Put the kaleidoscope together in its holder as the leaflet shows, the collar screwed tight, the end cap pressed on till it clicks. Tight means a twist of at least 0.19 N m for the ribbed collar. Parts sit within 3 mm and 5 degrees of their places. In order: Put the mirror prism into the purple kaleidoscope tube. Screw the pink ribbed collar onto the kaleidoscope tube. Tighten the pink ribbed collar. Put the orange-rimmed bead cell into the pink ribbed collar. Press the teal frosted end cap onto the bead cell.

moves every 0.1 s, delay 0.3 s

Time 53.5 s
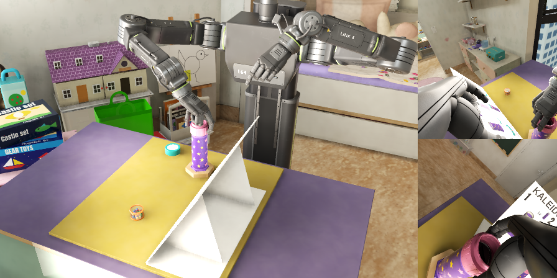C531 R491665553497600501594503466066t513500605i520578605m505578605r492534556l483533550e432608623 L531614533459587529557499582037t512495604i513426605m505463562r491466555l481467549e634603547

R502499501501472499500
hold
hold
hold
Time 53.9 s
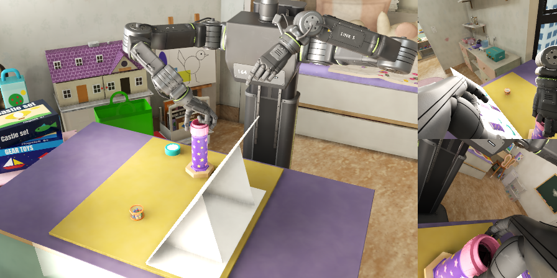C531 R491665553500600500596500529066t513500605i520578605m505578605r492534556l483533550e438612611 L532614533459587529557499582037t512495604i513426605m505463562r491466555l481467549e634602547

R500499501
Rt500502500i500498500m500498500
Rt500505500i500495500m500495500
hold
Rt500504500i500495500m500495500
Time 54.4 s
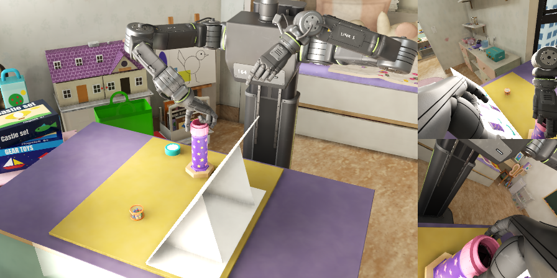C531 R492665553500600500593500536066t513500605i520578605m505578605r492534556l483533550e440611608 L532614533459587529557499582037t512495604i513426605m505463562r491466555l481467549e634602547

Rt500504500i500495500m500495500
Rt500504500i500495500m500495500
R500500501500501500500t500499500i500499500m500495500
R500500501500511500500t500507500i500497500m500497500r500500499
R500500501500525500500t501516499i500494500m500495499r500500497l500500498e490496516
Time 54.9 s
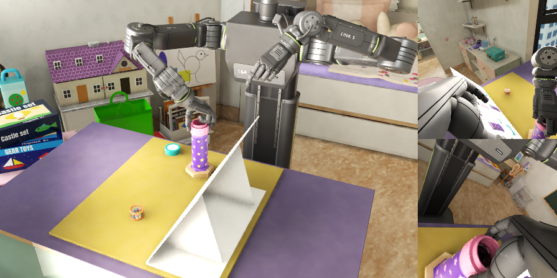C531 R492665553500600500593500536054t513505605i520571605m505571605r492534556l483533550e440611608 L532614533459587529557499582037t512495604i513426605m505463562r491466555l481467549e634602547

R499500501500543500500t502524497i499490499m500492498
R499499501500558500500t502522498m500491498l500500498e481485538
R499499501499568500500t502523497i499488499m500488498r500500498l500500498
R500499501499572500500i499487499r499500498e491463538
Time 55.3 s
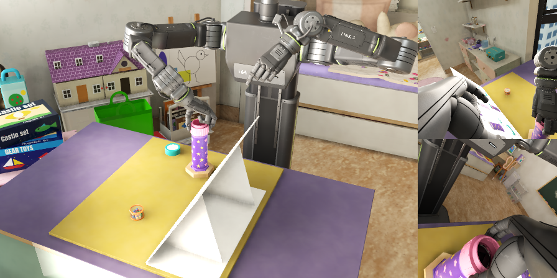C531 R492665553499600501599500516052t512506604i520571605m505571605r492534553l482533548e437610612 L532614533459587529557499582037t512495604i513426605m505463562r491466555l481467549e634602547

R501499501499568499500r499500498l500500498
R501499502499562499500r500500498
R501499503499556499500e514457507
R501500503499554499500r500501498l501501498e507482501
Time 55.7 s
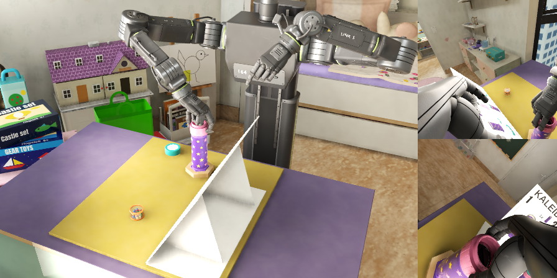C531 R491665553498600501588502452051t512507604i520571605m505571605r492534551l482533547e433605621 L532614534459587529557499582037t512495605i513426605m505463562r491466555l481467549e634603547

R501500502499556499500e500506494
R500500501498561500500
R500499500498568500500t504522497r500501498l500501499
R500499500498572501500e528492456
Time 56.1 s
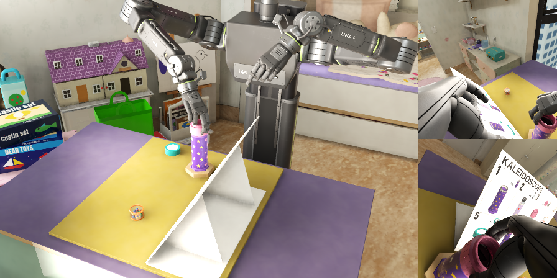C531 R492665554500600502537502407051t512507604i520570605m505570605r492535549l482534544e436592625 L532614533459587529557499582037t512495605i513426605m505463562r491466555l481467549e634602547

R501499500499575501500e545475448
R502500501499575501500e565457447
R501500502500576502500e582448451
R500500502500570502500e581456459
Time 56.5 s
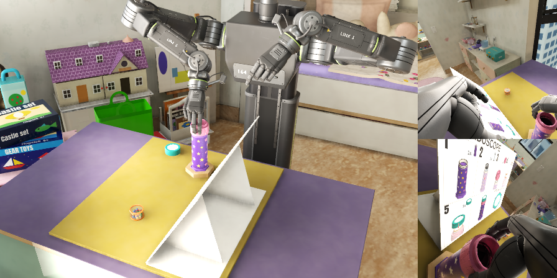C531 R491665553501600501464501407051t513507605i520570605m505570605r492535547l482535543e442591615 L531615533460587529557499582037t512495604i513426605m505463562r491466555l481467549e634603547

R500499502500561502500e570469470
R500499501500545502500e551482480
R500500501500527501500
R500500501501514501500t501512499i499494499m500494499
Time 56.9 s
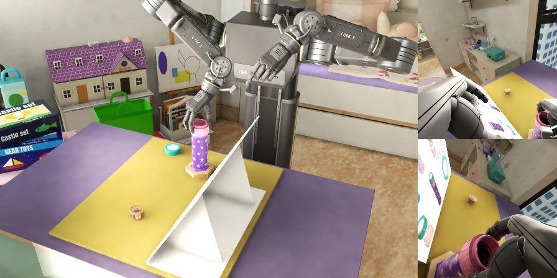C531 R492666553501600500413501451051t513507604i520570605m505570605r492535547l482535543e460579604 L532614533459587529557499582037t512495604i513426605m505463562r491466555l481467549e634602547

Rt500501500i500501500m500500501
R500500502501495500500t500499500m500501500
R500499502500481500500t500499500i500502500m500502500
R500499502500463500500t500498500i500502500m500502499e483493516
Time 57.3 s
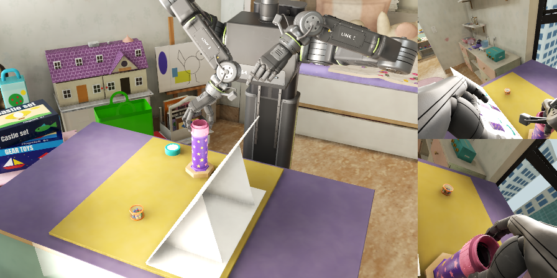C531 R492665553500600500402500481052t513506604i520571605m505570605r492535547l482535543e473574600 L532614533459587529557499582037t512495604i513426605m505463562r491466555l481467549e634603547

R499499502500447500500t500498500i500503500m500503500e467497525
R500499502500435499500t500495500i500506500m500506500r500500502l500499501e441515533
R501500502500428499500r500499503l500500503e419539540
R500500502500426499500t500497500r500497504l500499503e411559547
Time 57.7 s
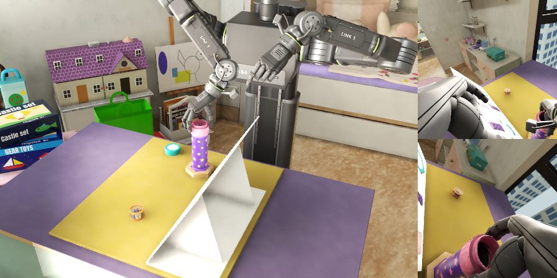C531 R492665553500600500412500452058t513504604i520574605m505573605r492535547l482535543e469573603 L532614533459587529557499582037t512495604i513426605m505463562r491466555l481467549e634602547

R498500502499426499500r500499505e423560551
R497499502498428500500l501498503e442550549
R498499502498431499500r500501503l500499503
R499499501498434499500r500500502l500499502e479519527
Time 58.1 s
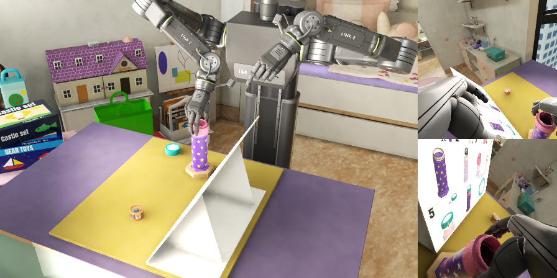C531 R492666553501600502463502407067t513500604i520579605m505578605r492533551l482534546e450581612 L532614533459587529557499582037t512495604i513426605m505463562r491466555l481467549e634602547

R499499499498438499500t500501500l500500502e483525517
R499498497498441498500
R499497497498440498500
R500498499499434498500
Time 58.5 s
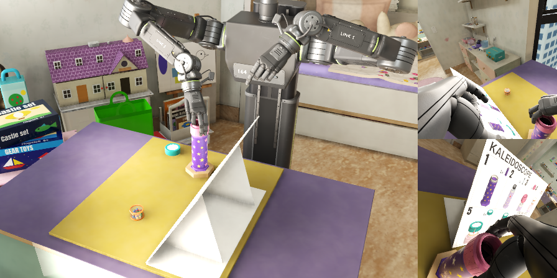C531 R492666554499600503536503407067t513499604i520579605m505579605r492534555l482533549e436593625 L532614534459587529557499582037t512495604i513426605m505463562r491466555l481467549e634602547

R501498500500429497500
R503498501500426497500
R503498501501430497500e519522457
R503498501501439497500e523508458
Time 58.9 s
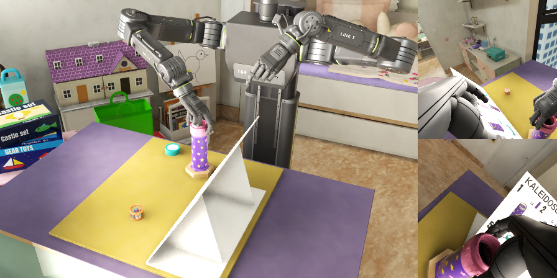C531 R491666553497600501586503450066t513500604i520579605m505579605r492534555l482533550e432604625 L531614533459587529557499582037t512495604i513426605m505463562r491466555l481467549e634603547

R503498501501456498500e521497467
R502498501501474499500
hold
R500499501500496500500
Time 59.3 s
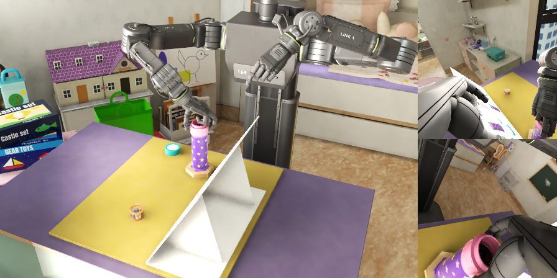C531 R491666553499600500598501521066t513500604i520579605m505579605r492534555l482533550e436613613 L532614533459587529557499582037t512495604i513426605m505463562r491466555l481467549e634603547

hold
hold
hold
R501499501
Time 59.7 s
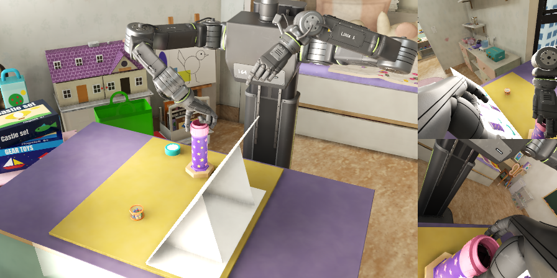C531 R492665553500600500593500536066t513500604i520579605m505579605r492534555l482533550e440611608 L532614533459587529557499582037t512495604i513426605m505463562r491466555l481467549e634602547

Rt500503500i500496500m500497500
Rt500506500i500494500m500495500
R501500501m500495500
Rt500505500i500494500m500495500
Rt500505500i500494500m500495500
Rt499500500i500498500m500495500
R500499502500502500500i499500500m500495500
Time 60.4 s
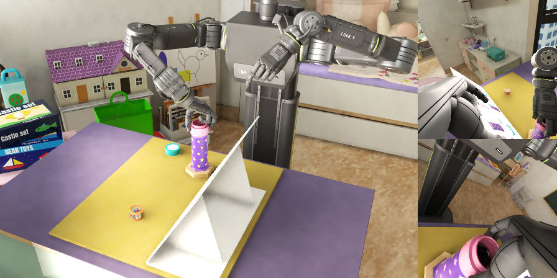C531 R492665553500600500593500536057t513505604i520574605m505574605r492534555l482533550e440611608 L532614533459587529557499582037t512495604i513426605m505463562r491466555l481467549e634602547

R500499501500513500500t500512500i499495500l500500499
R499500501500528500500t501525497i499489499m500492498r500500498l500500498
R499500501500545500500t503534494i499484499m500487497e483491530
R499500501500558500500m500486497r500500497l501500498
R499500502500566500500t504532493i498483498m499484496l501501498e484476540
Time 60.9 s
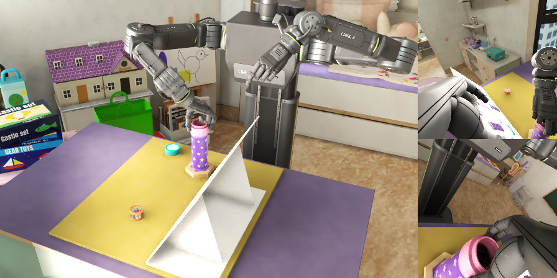C531 R492665553500600500594500533054t512505604i520571605m505570605r492534555l482533550e440611608 L532614533459587529557499582037t512495604i513426605m505463562r491466555l481467549e634602547

R500500502499568499500i498482497r500500498
R500499502499564499500r500500498l500500498e501457526
R500499502499559499500e510452516
R500500503499555499500r500500498l500500498e511462508
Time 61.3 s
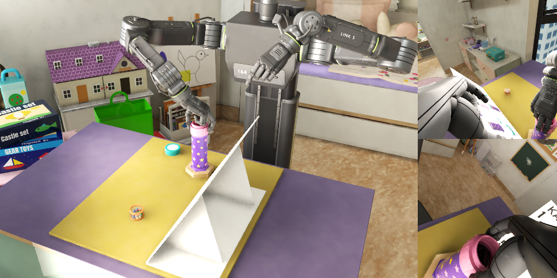C531 R491666553499600501595502469050t512508604i520571605m505570605r492534552l483533547e433605621 L532614534459587529557499582037t512495604i513426605m505463562r491466555l481467549e634602547

R501500503500554499500e504487502
R501500503499555500500r500500498l500501498e500505495
R500500501499559500500
R499500500498564501500
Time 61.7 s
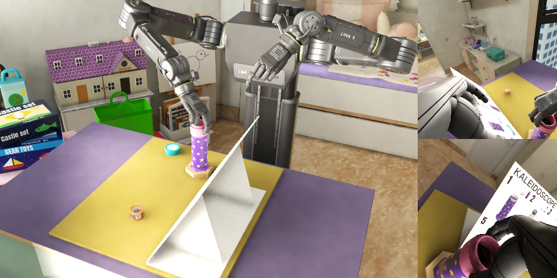C531 R491666553499600501557501418050t512508604i520571605m504570605r492534550l482533545e435593626 L532614533459587529557499582037t512495604i513426605m505463562r491466555l481467549e634603547

R500500500498562501500r499501499l500501499e519496464
R501499500498556501500e527487461
R501499501499547501500e529483465
R501500501499538501500e531478470
